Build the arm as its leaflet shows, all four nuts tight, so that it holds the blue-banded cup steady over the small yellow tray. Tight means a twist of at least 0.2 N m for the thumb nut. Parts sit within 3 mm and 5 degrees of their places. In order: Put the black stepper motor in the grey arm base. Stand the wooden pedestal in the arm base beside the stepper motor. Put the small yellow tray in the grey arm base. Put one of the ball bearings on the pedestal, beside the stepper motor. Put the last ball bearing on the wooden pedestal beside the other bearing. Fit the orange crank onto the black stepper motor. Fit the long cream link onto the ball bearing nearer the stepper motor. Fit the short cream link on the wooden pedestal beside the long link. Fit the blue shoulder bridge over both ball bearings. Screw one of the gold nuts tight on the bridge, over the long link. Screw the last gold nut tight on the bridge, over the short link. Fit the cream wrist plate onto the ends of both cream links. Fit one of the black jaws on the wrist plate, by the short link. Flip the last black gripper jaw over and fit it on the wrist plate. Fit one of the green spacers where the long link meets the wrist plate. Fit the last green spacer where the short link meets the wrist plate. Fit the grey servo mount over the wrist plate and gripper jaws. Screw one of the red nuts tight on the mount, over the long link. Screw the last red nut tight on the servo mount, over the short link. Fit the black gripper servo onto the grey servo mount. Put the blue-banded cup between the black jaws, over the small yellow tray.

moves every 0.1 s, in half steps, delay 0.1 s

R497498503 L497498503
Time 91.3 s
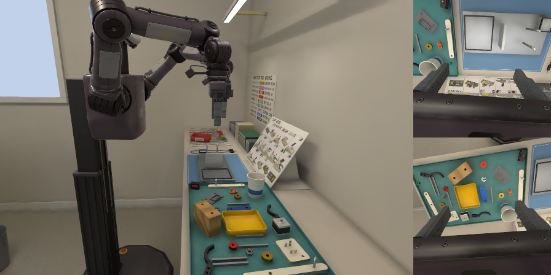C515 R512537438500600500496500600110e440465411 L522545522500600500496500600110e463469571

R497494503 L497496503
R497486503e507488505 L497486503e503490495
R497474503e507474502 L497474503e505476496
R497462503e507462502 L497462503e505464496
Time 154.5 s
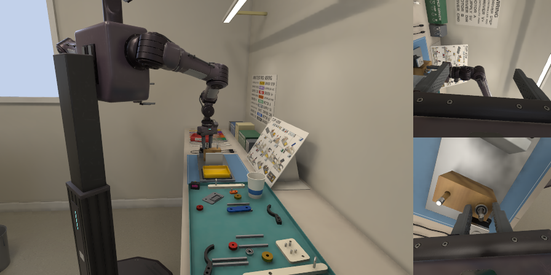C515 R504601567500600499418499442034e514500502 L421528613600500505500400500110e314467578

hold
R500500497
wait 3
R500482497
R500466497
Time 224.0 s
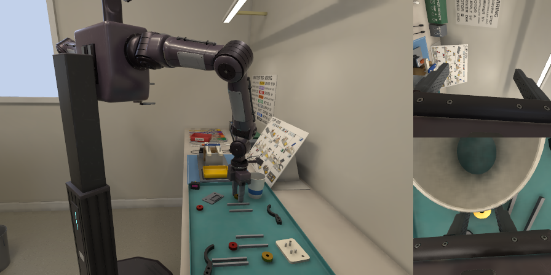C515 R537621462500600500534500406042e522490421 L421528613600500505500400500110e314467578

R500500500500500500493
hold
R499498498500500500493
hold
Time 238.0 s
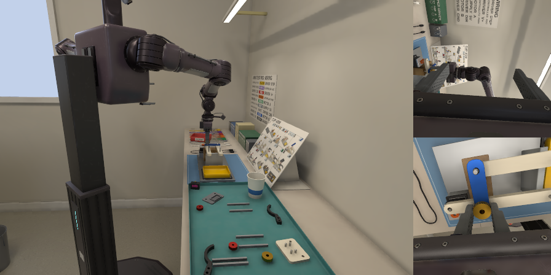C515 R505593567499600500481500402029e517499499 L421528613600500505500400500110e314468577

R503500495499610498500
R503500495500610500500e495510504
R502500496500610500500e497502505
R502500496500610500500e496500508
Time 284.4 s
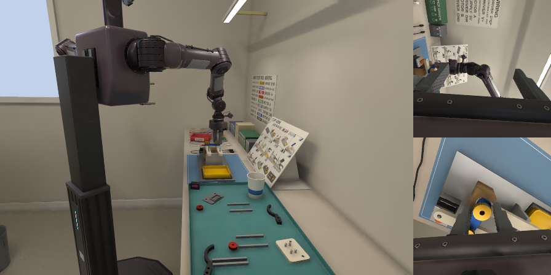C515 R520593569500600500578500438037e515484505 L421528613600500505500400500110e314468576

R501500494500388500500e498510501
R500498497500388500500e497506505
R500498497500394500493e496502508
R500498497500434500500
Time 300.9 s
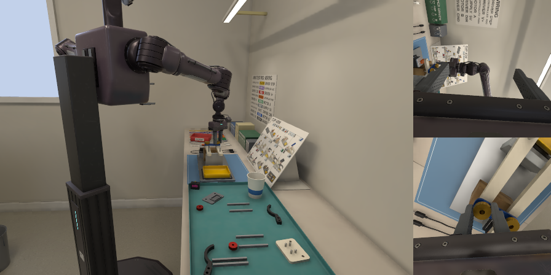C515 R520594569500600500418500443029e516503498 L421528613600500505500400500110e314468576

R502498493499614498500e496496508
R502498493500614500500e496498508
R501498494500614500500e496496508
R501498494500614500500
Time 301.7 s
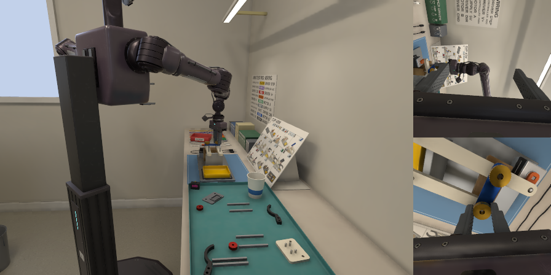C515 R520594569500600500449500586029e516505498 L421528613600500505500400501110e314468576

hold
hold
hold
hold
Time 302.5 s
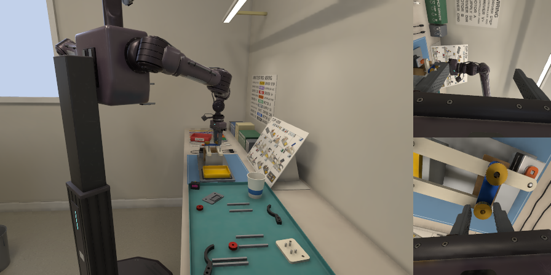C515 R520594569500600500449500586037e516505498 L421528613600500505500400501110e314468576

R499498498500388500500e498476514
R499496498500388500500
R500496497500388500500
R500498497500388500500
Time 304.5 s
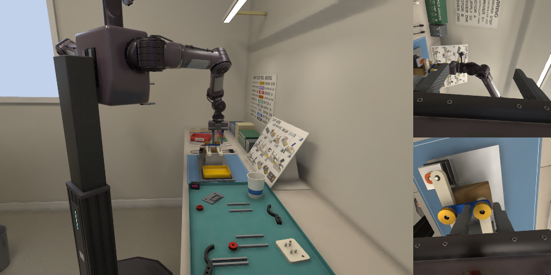C515 R520594569500600500598500520037e515484505 L421528613600500505500400500110e314468576

R500498497500436500500
R500498497500478500500
R500498497500496500500
R502498496500500500493
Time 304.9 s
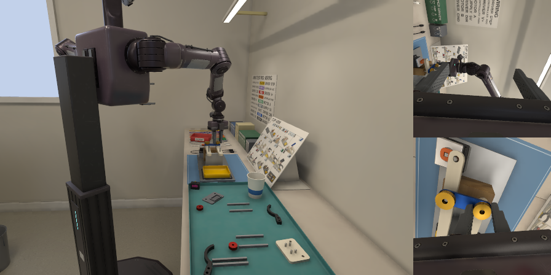C515 R520594569500600500588500547030e515484505 L421528613600500505500400500110e314468576

hold
R502500496500500500493
R502500496500500500504
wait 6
R502500496502548499500
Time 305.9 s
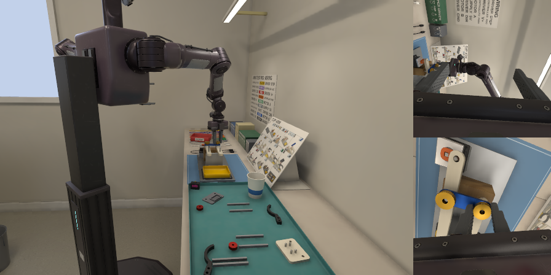C515 R520594569500600499588500548029e514484505 L421528613600500505500400500110e314468576

R502500496502596499500
R502500496500612500500
R502498496500612500500
R502498496502612499500
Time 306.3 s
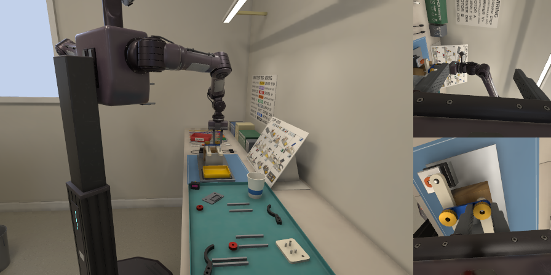C515 R520594569500600499598500482029e516489503 L421528613600500505500400500110e314468576

R502498496502612499500
R502498496500612500500
R502498496500614500500
R502498496500614500500
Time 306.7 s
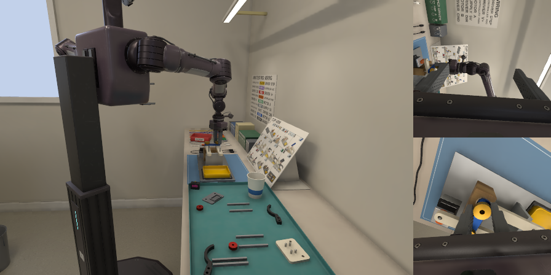C515 R520594569500600500551500414029e517495501 L421528613600500505500400500110e314468576

R502498496500612500500
R502498496500612500500
R502498496500612500500
R501498494500614500500
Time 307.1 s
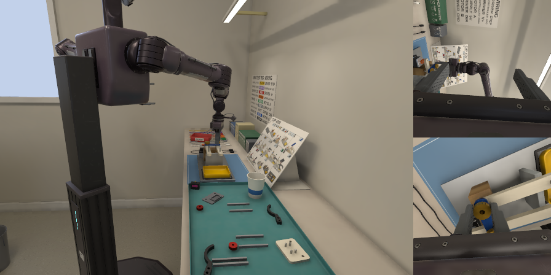C515 R520594569500600500469500405029e517500499 L421528613600500505500400500110e314468576

R501498494500614500500e494514502
R501498494499612498500
R501498494499612498500e494502505
R501498494500612500500e496498508
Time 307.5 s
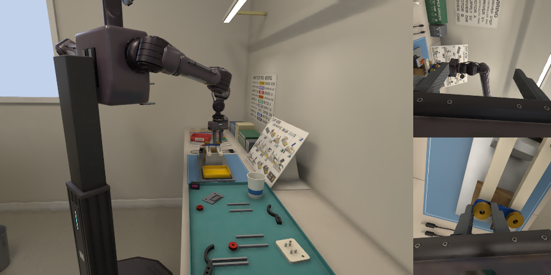C515 R520594569500600500404500472029e516504498 L421528613600500505500400500110e314468576

R501498494500612500500e496498508
R500498497500612500500e495498509
R500498497500612500500
R500498497500614500500e495498507
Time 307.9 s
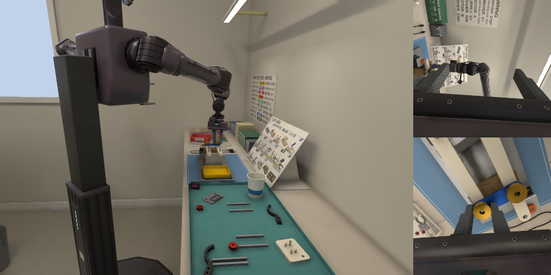C515 R520594569500600500416500554029e516505498 L421528613600500505500400500110e314468576

R500498497500606500510
R502498496500564500508
R502498496500522500500
hold
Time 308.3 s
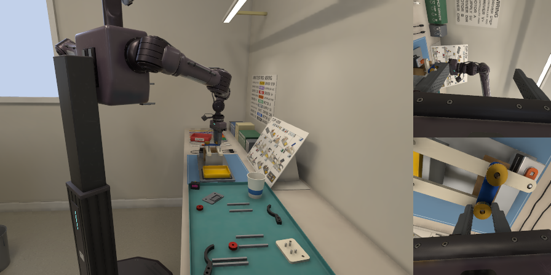C515 R520594569500600500452500588038e516505498 L421528613600500505500400500110e314468576

hold
hold
hold
R497498497
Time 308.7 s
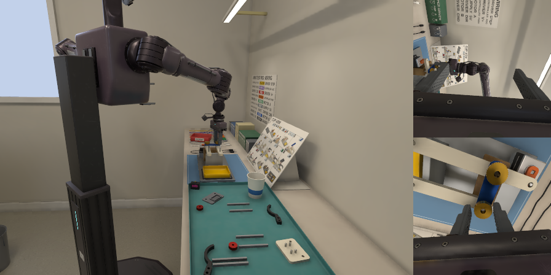C515 R520594569500600500453500588037e516505498 L421528613600500505500400500110e314468576

hold
hold
hold
R500498497500454500500
R500498497500408500500
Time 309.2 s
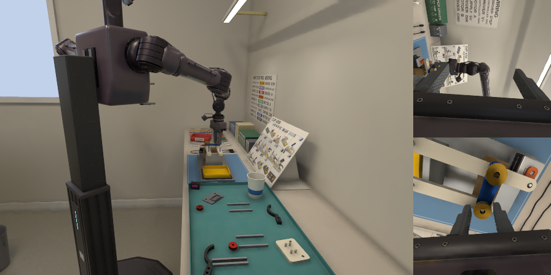C515 R520594569500600500441500580037e516505498 L421528613600500505500400500110e314468576

R499498498500392500500e499476511
R497498497502390499500
R499498496500390500500
R502498496500390500500
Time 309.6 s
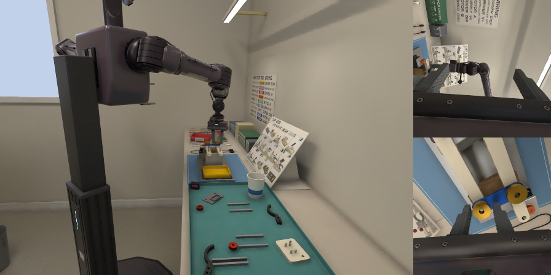C515 R520594569500600500401500511037e517500499 L421528613600500505500400500110e314468576

R500498497500390500500
R497498497500390500500e496474514
R499498498500390500500
R500498497500390500500
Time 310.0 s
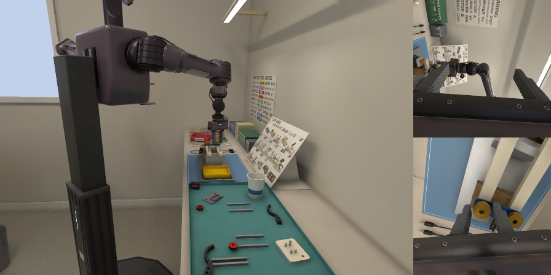C515 R520594569500600500419500441037e517496500 L421527613600500505500400500110e314468576

R499498496500390500500
R499498496501390502500e494470512
R501498494500390500500
R500498497500390500500
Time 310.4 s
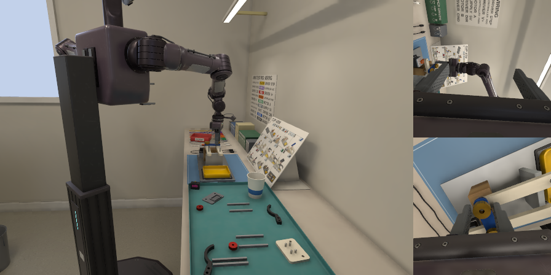C515 R520594569500600500490500401037e516490502 L421528613600500505500400500110e314468576

R499498498500390500500
R500498497500390500500
R499498496500390500500e493490511
R499498496501390502500e498500504
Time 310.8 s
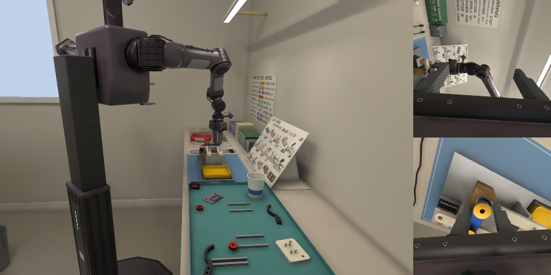C515 R520594569500600499567499426037e515485505 L421528613600500505500400500110e314468576

R502498496501390502500e498504501
R502498496500398500493e496508501
R499500496500436500500
R500500497
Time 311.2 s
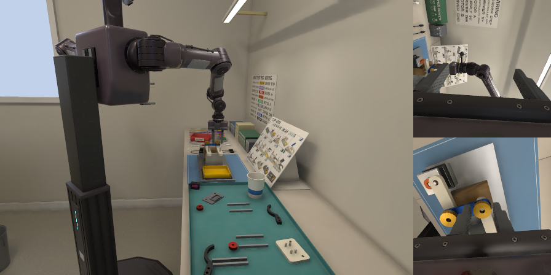C515 R520594569500600500600500493037e515484505 L421527613600500505500400500110e314468576

hold
R500498497500500500493
hold
hold
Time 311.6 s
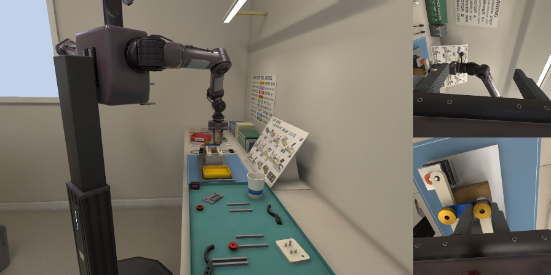C515 R520594569500600499600500497029e515485505 L421528613600500505500400500110e314468576

hold
R499498496502548499500
R499498496502596499500
R499498496500612500500
R499498496500612500500
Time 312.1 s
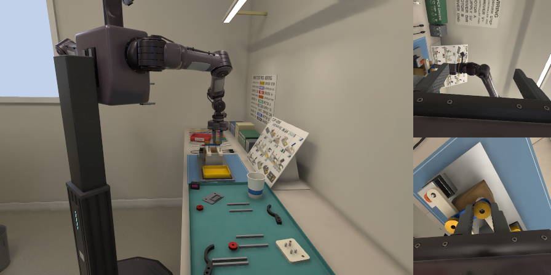C515 R520594569500600500588500453029e516487503 L421528613600500505500400501110e314468576

R499498496500612500500
R499498498500614500500
R499498498500616500504
R500498497500608500504
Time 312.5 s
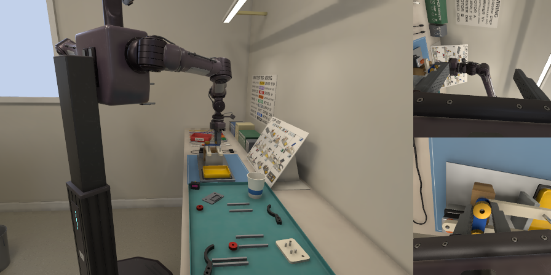C515 R520594569500600500523500403030e517494501 L421528613600500505500400500110e314468576

R499500496500566500504
R500500497500526500500
hold
hold
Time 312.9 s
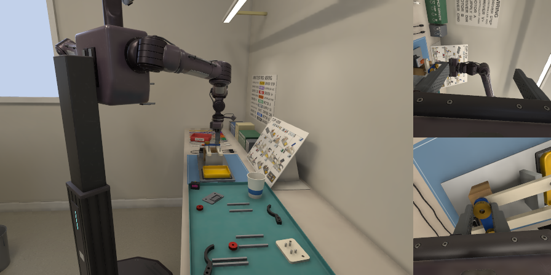C515 R520594569500600500482500402029e517497500 L421528613600500505500400500110e314468576

R497500497
hold
hold
hold
R497500497500546500500
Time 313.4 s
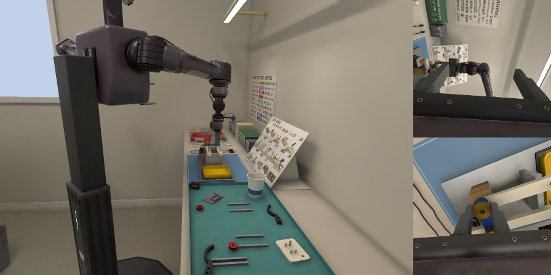C515 R520594569500600500482500402029e517497500 L421528613600500505500400500110e314468576

R497500497500592500500
R500500497500608500500
R502500496500602500500e494514505
R502500496500566500500
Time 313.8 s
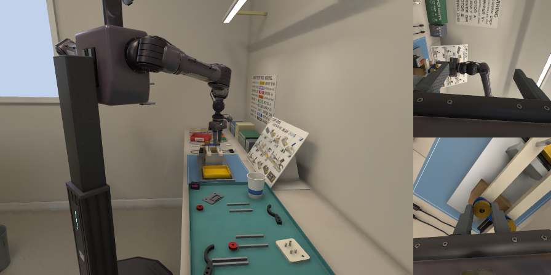C515 R519594569500600500427500431030e516501499 L421528613600500505500400500110e314468576

hold
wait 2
R499498496500502500513
hold
hold
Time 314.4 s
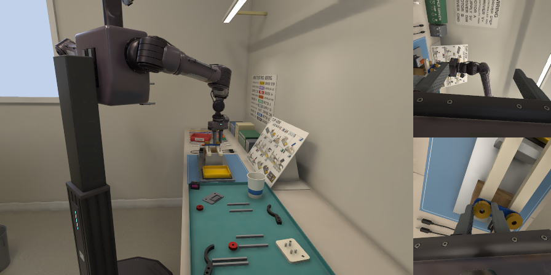C515 R520594569500600500416500446029e516501499 L421528613600500505500400500110e314468576

hold
hold
hold
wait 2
R500484497
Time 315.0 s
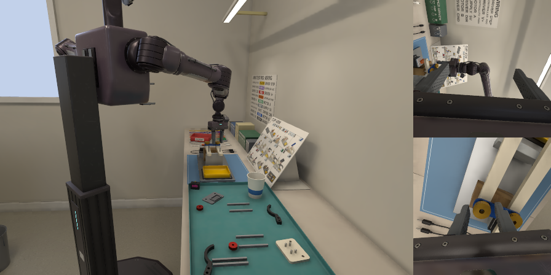C515 R520594569500600500416500446042e516501499 L421528613600500505500400500110e314468576

R500466497
R499444493e511468494
R497434484502500499534e520448489
R495442455502502499500e532440466
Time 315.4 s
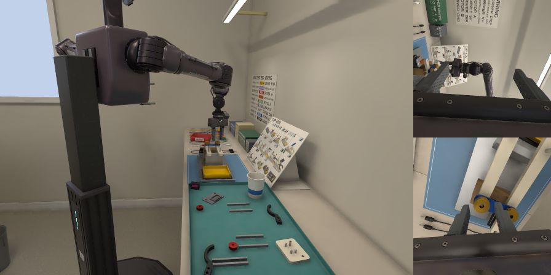C515 R520587569500600500416500446042e518498498 L421528613600500505500400501110e314468576

R488462422500504500500e539456440
R485490399498506501500e538482420
R485512389e532504412
R485520389500504503500e525512410
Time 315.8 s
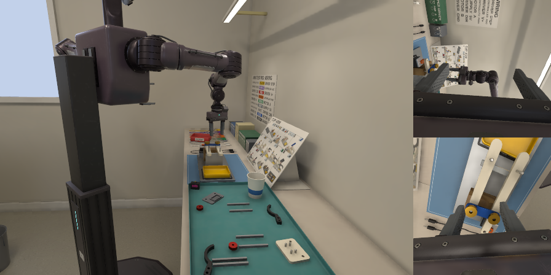C515 R517579555501600500414501449066e526488484 L421528613600500505500400500110e314468576

R483520390501506502500e518510411
R480520390500506500500e512506410
R482518391500504500500
R485520389498504501500
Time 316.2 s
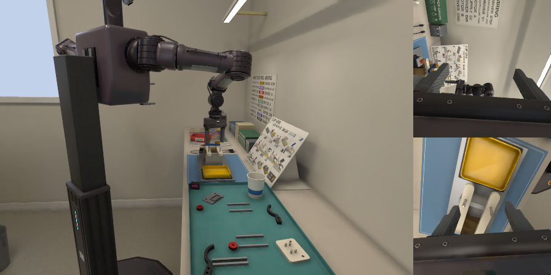C515 R514583531501600501412501452076e531490463 L421528613600500505500400501110e314468576

R486520388498506501500
R489520388500506500500
R495520389500504500500
R500522389500504500500
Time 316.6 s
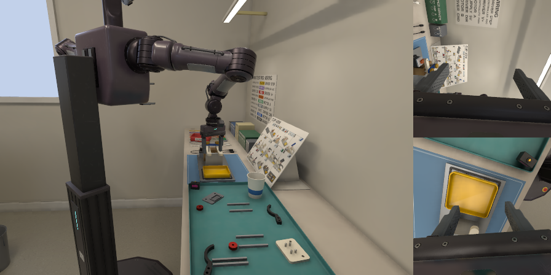C515 R511588507500600500410500456076e529491441 L421528613600500505500400500110e314468576

R505522391500506500500
R509520390500506500500
R516520389500506500500
R523522392500506500500
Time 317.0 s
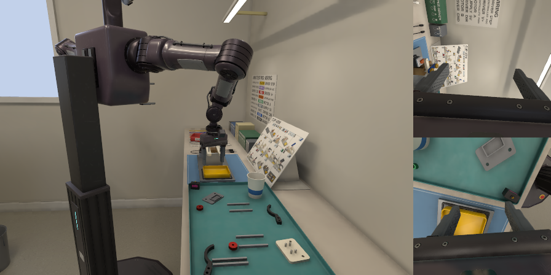C515 R512593483500600500409501459076e520488418 L421528613600500505500400500110e314468576

R528522395500504500500
R534520396500504500500e443476438
R539520399500506500500e448482452
R546520401500506500500e455484464
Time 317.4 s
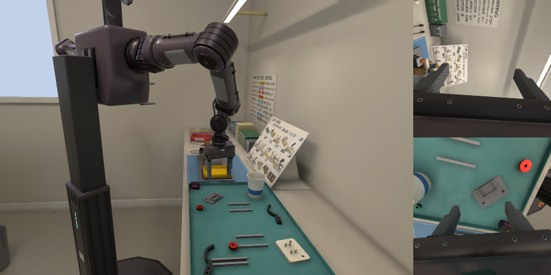C515 R518597459500600500407500462076e507482401 L421528613600500505500400500110e314468576

R550520403500506500500
R554520405500506500500
R558520407500506500500
R564518410500506500500
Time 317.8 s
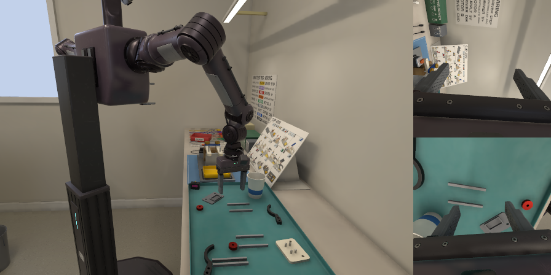C515 R530602438500600500406500467076e499479396 L421527613600500505500400500110e314468577

R565518412e505506503
R565520414500504500500
R565518414500506500500
R566518413499506498500
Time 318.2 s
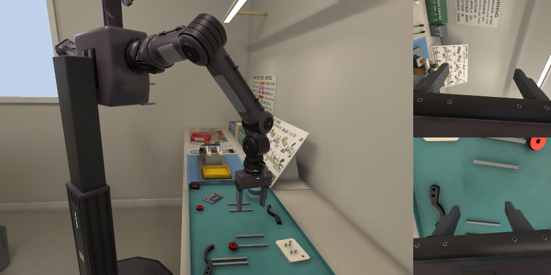C515 R544607419499600500405499470076e501480397 L421528613600500505500400500110e314469576

R566520413500506497500
R565518414500506497500
R561518417499504498500
R548518433499504498500
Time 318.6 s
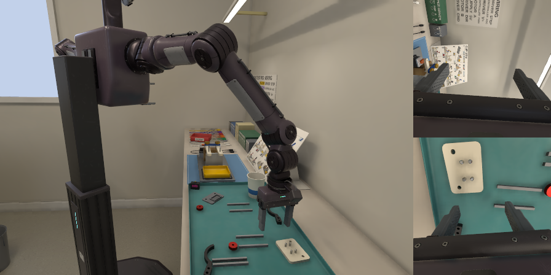C515 R559611400500600501403500475076e509484403 L422527613600500505500400500110e314469576

R535516454
R517510476
hold
hold
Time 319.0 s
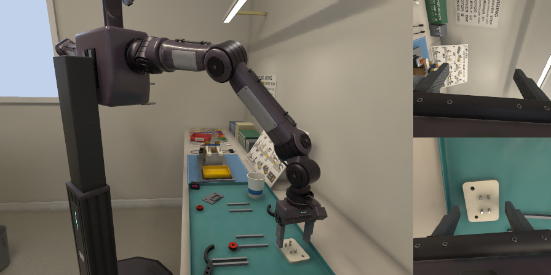C515 R567615390500600501403500476076e515490411 L422527612600501505501400500110e314468576

R497498500500500500500
R497498500
hold
R497500500
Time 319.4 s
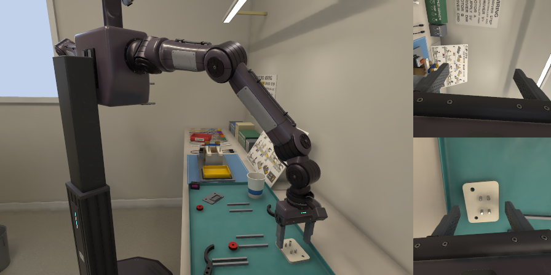C515 R567615389500600500403500476076e515490411 L421527612600500505500400500110e314468576

R497514500
R497526500
R498528501499502498500
R498520501
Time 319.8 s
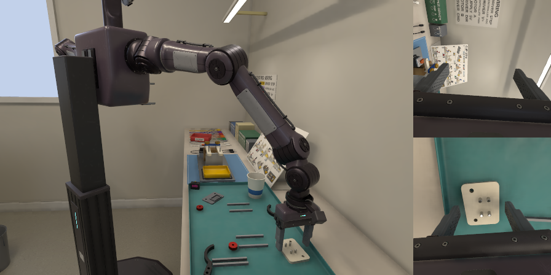C515 R567618390500600501403500476076e517493413 L421527612600500505500400500110e314469576

R497510500
R497502500500500500500
hold
R497498500500500500493
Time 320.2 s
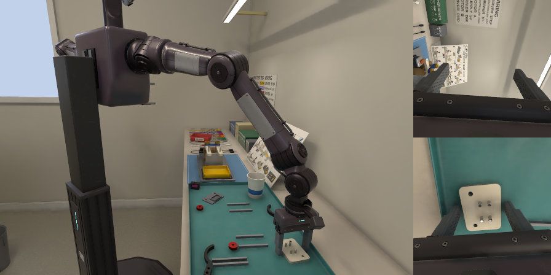C515 R567621390500600500403500477076e517495415 L422527612600500505500400500110e314468576

hold
hold
hold
R497498500500500500493
hold
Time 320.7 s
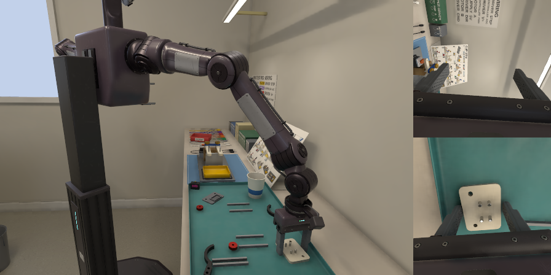C515 R567621390500600500403500477069e517495415 L422527613600500505500400500110e314468576

R497498500500500500493
hold
hold
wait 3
R497496503
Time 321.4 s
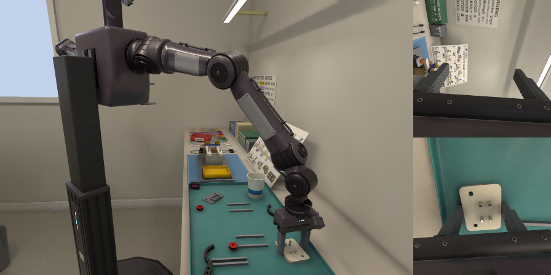C515 R567621390500600500403500477062e517495415 L422527612600500505500400500110e314468576

hold
hold
hold
R492472506500498500500
R484448518500494500500
